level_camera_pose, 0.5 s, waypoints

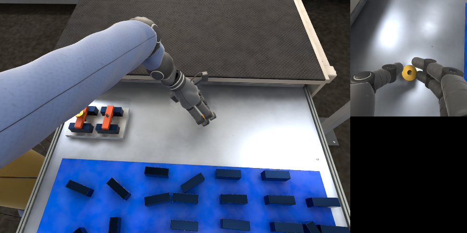R 97 620 378, 57 82 -7, 15 -18 -97, 19, tips 0 -22 177, 15 15 177, -15 25 179. Base. Camera 670, -2 86 50, 100 3 0
R524655344557582493515482403019t500500500i500500500m500500500 B500500500

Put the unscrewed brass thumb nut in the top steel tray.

R520655345555583490510482402005t500504499i500502501m500492498
